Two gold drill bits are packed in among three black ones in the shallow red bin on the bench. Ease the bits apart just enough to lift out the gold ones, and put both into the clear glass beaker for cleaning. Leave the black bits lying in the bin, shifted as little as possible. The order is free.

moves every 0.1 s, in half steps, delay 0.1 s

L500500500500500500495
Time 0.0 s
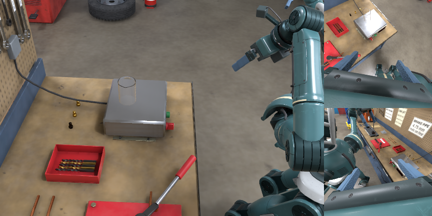C541 R607631555456547423410472535110e678664595 L571636460464581546579500561110e589640377

L484506497500498500500
L460516496500494500487
L434530494500488502500
L414540492502484502490
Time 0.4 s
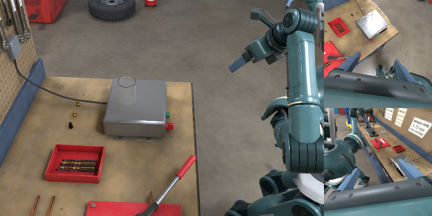C541 R607631555456547423410472535110e678664595 L566638459463581545577500564096e587641377

L404544491502482502500
L400546490502482502490
L400546490501482504500
L400548490501482504491
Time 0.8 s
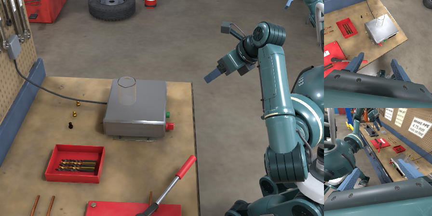C541 R607631555456547424410472535110e678664595 L548646458457580542570500572078e579648376

L403550488500482502500
L403550488500482502491
L402552490501482504500
L404552491501482504490
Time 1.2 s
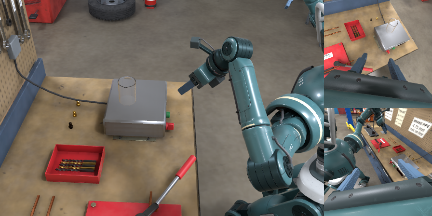C541 R607631555456547424411472535110e678664595 L525658456450579535559501581060e571655376

L407554489502482502500
L407556489500482502490
L407558489501482504500
L406560491501480504491
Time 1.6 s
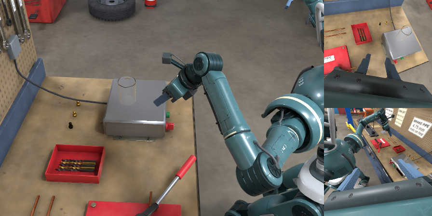C541 R607631555456547424411472535110e678664595 L506670454445579529548501587042e566660378

L409560489501480504500
L410564490500482502491
L412566490502482502500
L414568490502482502491
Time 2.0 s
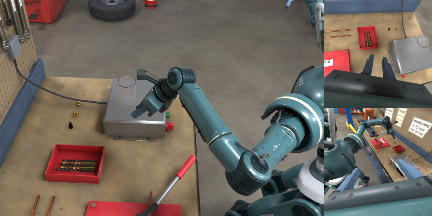C541 R607631555456547424411472535110e678664595 L487683452441578522536501593025e561663380

L416570491501482504500
L418572491501482504500
L420576491501482504500
L422578492502482502500
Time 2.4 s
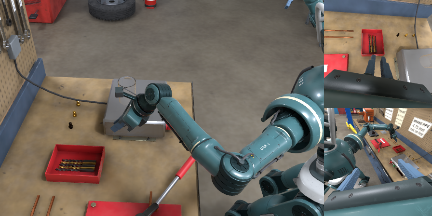C541 R607631555456547424411472535110e678664595 L470698450437576515524501597016e554670385

L427580490502480502500
L431582491499480504500
L435586492499482504500
L438590492502482502500
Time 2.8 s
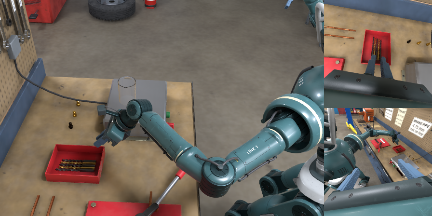C541 R607631555456547424411472535110e678664595 L455715449435575507512501599016e546683392

L449580492502484502500
L464562494502488502500
L480534497500492502500
L492514497
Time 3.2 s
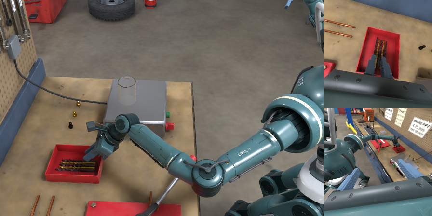C541 R607631555456547424411472535110e678664595 L446730448434575502502500600016e542694400

hold
hold
L500502502502500500500
L499514508512500500500
L498528514524500500500
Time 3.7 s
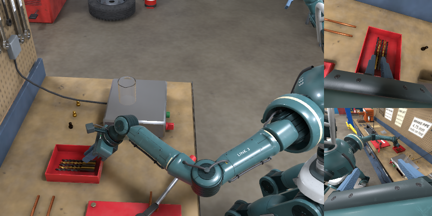C541 R607631555456547424410472535110e678664595 L445731447433575501501500600016e542695401

L498538514530500501500
L498540512530502501500
L501534508524502500500
L499524504518500499500
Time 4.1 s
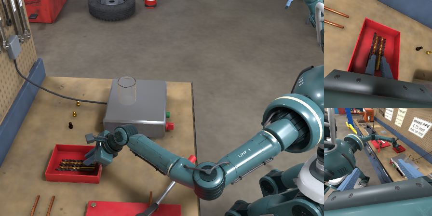C541 R607631555456547424410472535110e678664595 L445738450433573515501481598016e543695399

L500516502510500500500
L500510498
L501506492
L502508488
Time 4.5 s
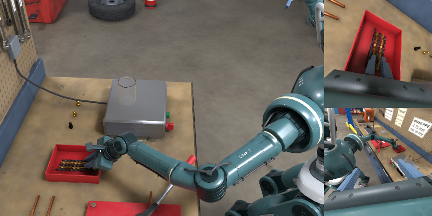C541 R607631555456547424410472535110e678664595 L445741451433571521502472596016e544695397

L501508482
L499510480496500497500
L500504488484500499500
L498496498470500499500
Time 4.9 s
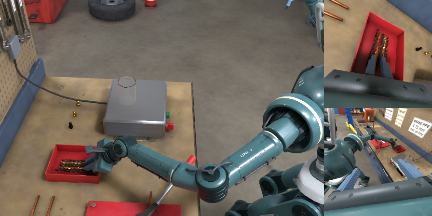C541 R607631555456547424411472535110e678664595 L445742447433571521502473596016e545694396

L500490500462500500500
L499494496459500502500
L499498492461500502500
L500498490464498500500
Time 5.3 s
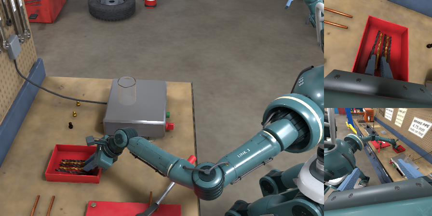C541 R607631555456547424410472535110e678664595 L445741447433574503502498600016e543697401

L499498492464498500500
L501502494464500500500
L500506498476500500500
L500506500
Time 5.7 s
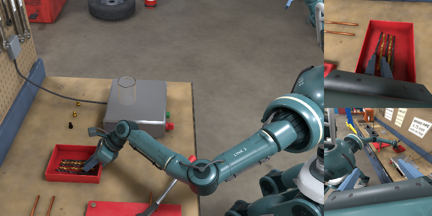C541 R607631555456547424410472535110e678664595 L445741445433572483502524597016e540701407

L499504506
L500506512502500500500
L499510516506500501500
L500512514512500500500
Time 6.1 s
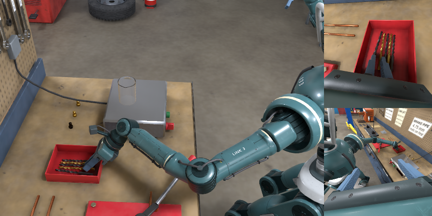C541 R607631555456547424411472535110e678664595 L445742446433571480501528596016e539702409

L501514508522502500500
L500510500531502499500
L500504498533500499500
L500504498529500498500
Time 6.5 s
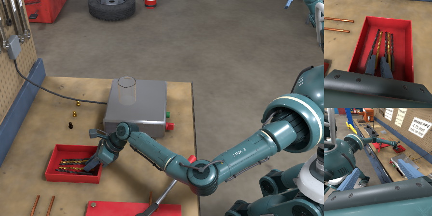C541 R607631555456547423410472535110e678664595 L445744448433573491502514599016e541701406

L500502500518500499500
L500500498
hold
hold
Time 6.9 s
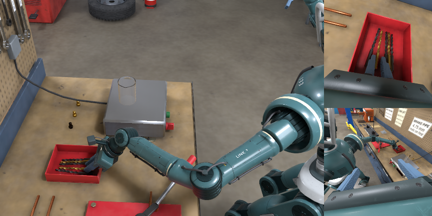C541 R607631555456547424410472535110e678664595 L445744448433574501501500600016e542700402

L500500500498500500484
hold
L500500500500500500500
hold
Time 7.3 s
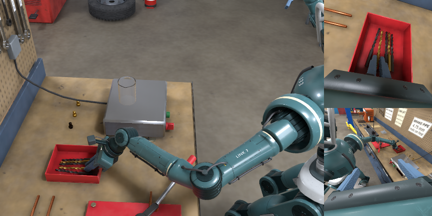C541 R607631555456547424410472535110e678664595 L445744448433574501502500600009e542700402

L500498500
L500488500
L500470500
L498442500
L500426500
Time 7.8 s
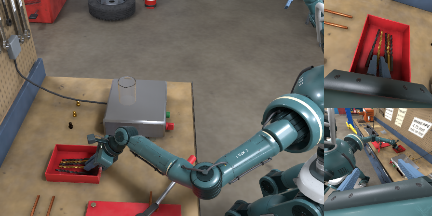C541 R607631555456547424410472535110e678664595 L445742448433574501501500600009e542699402

L500446500
hold
hold
hold
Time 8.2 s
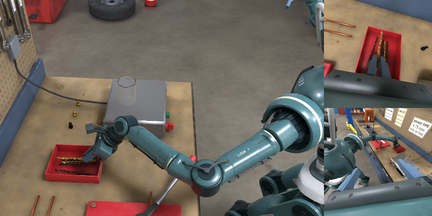C541 R607631555456547424410472535110e678664595 L445731448433575501502500600009e542696402

L500476502507490495500
L501452504514482490500
L503434509518476487500
L506432515521472483500
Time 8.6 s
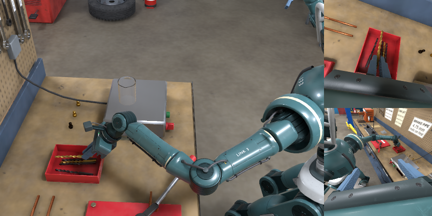C541 R607631555456547424410472535110e678664595 L445727448436577501495495600009e540696404

L509428522521470483500
L510430526521470483500
L511434532521470483500
L512438536521470483500
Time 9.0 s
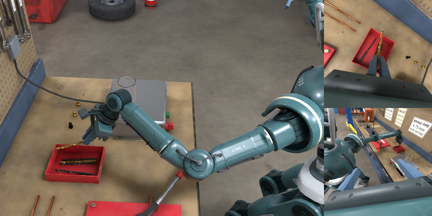C541 R607631555456547424410472535110e678664595 L447712452446584501474482595009e535695414

L515442543521470483500
L517444545521470483500
L518446550523470483500e486454552
L518450551523472483500e491450543
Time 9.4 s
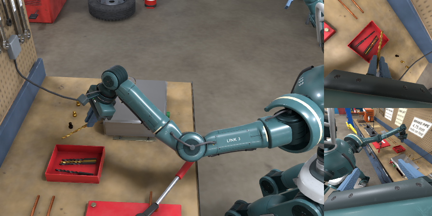C541 R607631555456547424410472535110e678664595 L450699461457590504451473583009e531689428

L520452554521472483500e493448543
L521456556521470483500e496452548
L521458560523470483500e499452546
L521462560523472483500e503458545
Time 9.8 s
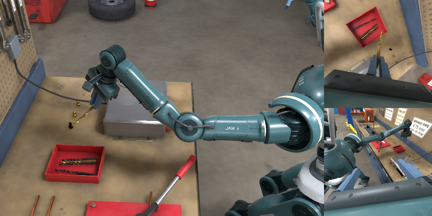C541 R607631555456547424411472535110e678664596 L454689472467594510432469566009e529678437

L522462562523472483500
L524464565521470483500
L524468565521470483500
L524472567521472483500
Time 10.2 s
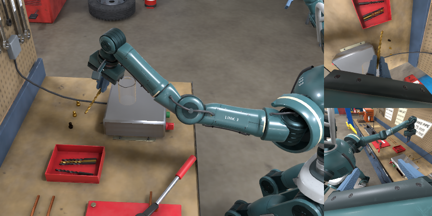C541 R607631555456547424410472535110e678664595 L459681485475595519416469544009e530670448

L525476569523472483500
L525476569523470483500
L525480571523470481500
L525482571523472481500
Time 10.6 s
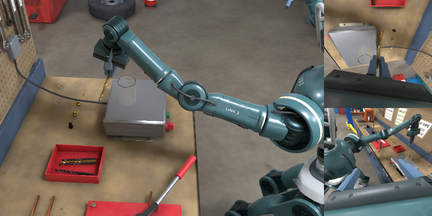C541 R607631555456547424410472535110e678664595 L464676499482594530405475521009e532664456

L527486573523472483500
L527490573521470483500
L527494573521470483500
L527498571521472483500
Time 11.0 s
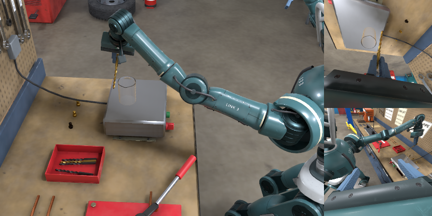C541 R607631555456547424410472535110e678664595 L470673514486590541401486497009e534663462

L522500562521476485500
L517502547516482488500
L510502526509490493500
L504500511
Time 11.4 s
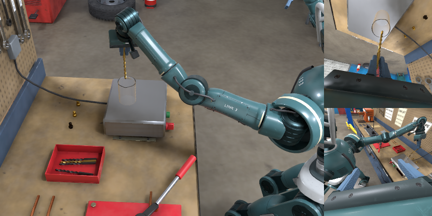C541 R607631555456547424410472535110e678664595 L474673527488585551402499478009e534668466

hold
hold
L502522498496500499500
L505546497494500499500
